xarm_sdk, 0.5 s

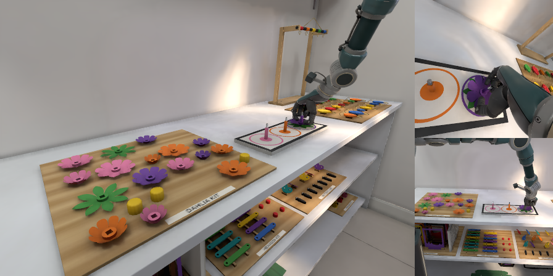R 264 -697 23, 9 11 -99, 78 -62 0, 19, tips 17 23 107, 17 71 108, 6 43 74, -10 40 66, -21 39 60. Base. Camera 100 158 261, 54 -77 -35, -82 -57 -2
arm.set_servo_cartesian([263.6, -697.4, 22.6, 179.8, -8.2, 51.4])
arm.set_gripper_position(172)
arm.move_thumb(17.4, 22.6, 106.6)
arm.move_index(16.7, 70.8, 108.5)
arm.move_middle(6.4, 43.3, 74.4)
arm.move_ring(-9.8, 39.8, 66.2)
arm.move_little(-21.1, 38.9, 59.9)
base.move(0.0, 0.0, 0.0)

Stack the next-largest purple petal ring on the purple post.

arm.set_servo_cartesian([264.2, -696.7, 55.6, 179.9, -8.6, 51.4])
arm.set_gripper_position(154)
arm.move_thumb(17.3, 23.6, 106.5)
arm.move_index(16.8, 69.8, 107.8)
arm.move_middle(6.4, 42.8, 73.9)
arm.move_ring(-9.8, 39.7, 65.7)
arm.move_little(-21.0, 38.9, 60.0)
base.move(-0.1, 0.0, 0.0)
